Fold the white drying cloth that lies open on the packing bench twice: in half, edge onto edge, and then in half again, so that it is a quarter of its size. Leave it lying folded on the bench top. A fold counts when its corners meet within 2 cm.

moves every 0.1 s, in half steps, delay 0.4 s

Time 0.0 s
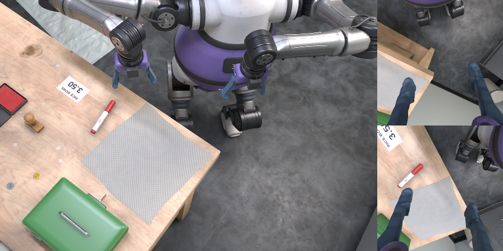C564 R472735396500600500599500517100e415699449 L554732388500600500599500516100e631686409

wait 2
R504502502503500497500
R510506505504502493500
R512510507506502489500e499508501
R519512512510504485500e497506503
R526514514513506479500e497510500
R533514515518506475500e496514498
R539514518519508471500e496518498
R546512520524510467500e494520500
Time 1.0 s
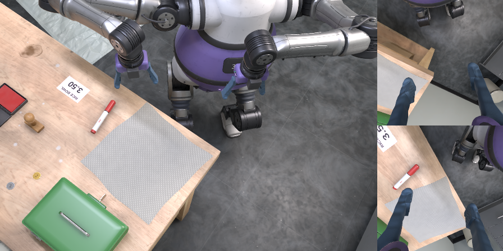C564 R474736397505600503599495516100e415700449 L554732388500600500599500516100e631686409

R550506521527512464500e494522497
R555500520531514460500e494524497
R559492516533518456500e494526497
R560484512537522455500
R564474503541526453500
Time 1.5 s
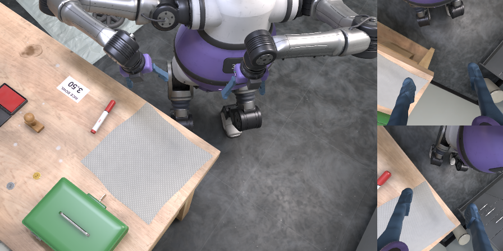C564 R484740402530594519595469505100e413704449 L554732388500600500599500516100e631686409

R564464489544530450500e495532494
R563454471548538449500e496534493
R561442448554546447500e498538489
R556436425558550448500e499540482
R545436408561552454500e499534479
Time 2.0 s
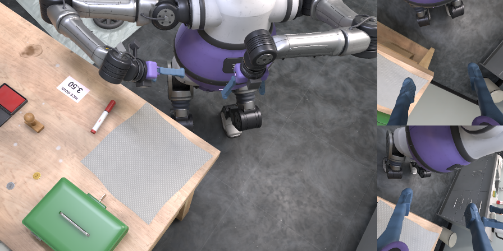C564 R500737406569563537573437472100e412711447 L554732388500600500599500516100e631686409

R534442396564552460500e504532477
R525450389565550464500e505532476
R516462386568548467500e507526472
R509474384569544468500e509518469 Le500496500
R506486387570542470500e510516464
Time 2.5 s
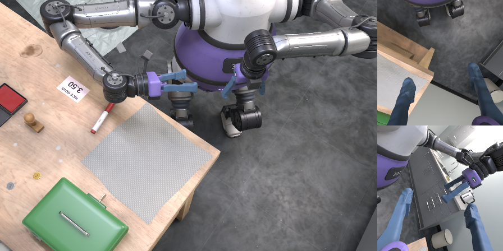C564 R516721390598507518518445419100e412722443 L554732388500600500599500516100e631686409

R505498388576540470500e511516462
R503516398576538473500e514506459
R502530408574536477500
R501544419576534478500
R501556431576536481500
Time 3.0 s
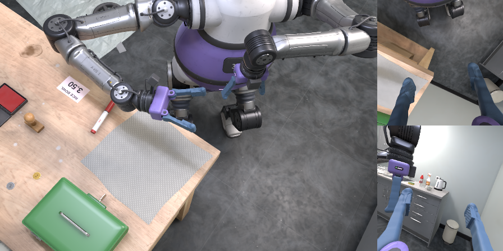C564 R521712359593481470471508405100e414730434 L554732388500600500599500516100e631686409

R499568443574536485500e523492457
R496574455572538490500e521482458
R487578466571540491500e521476461 Le500498500
R478582479571542494500e520472465 Le499500501
R468580492569546495500e519468468 Le497500503
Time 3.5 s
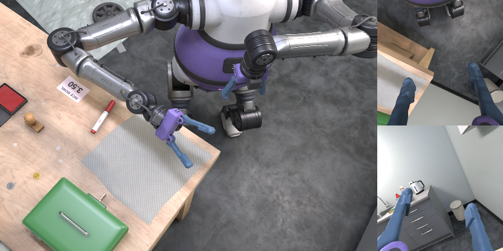C564 R522722335574499432454573449100e419731423 L554732388500600500599500516100e631686409

R457578504571548497500e518464475
R444572514569552498500e518460478 Le500506497
R438562525568554499500e513458485
R435546533562554499500e516456488
R441530539555552500500e509462495
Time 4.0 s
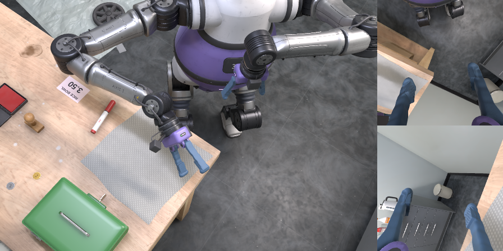C564 R517744328546545424457587525100e424724413 L554732388500600500599500516100e631686409

R446518542550546500500e509466497
R452510542545542499500e508464500
R458502542541540500500e507468502
R465494541537536501500e506474500
R470490539531532501500e506478500
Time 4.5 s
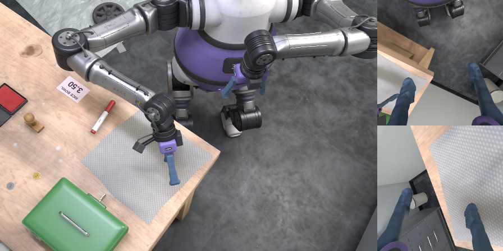C564 R501759335515585449488553584100e428714409 L554732388500600500599500516100e631687409

R475488535527528499500e504478504
R481488532524524499500e504480504
R485488528520518501500e506484500
R488490522517514501500e504486502
R491492517511512500500e504492499
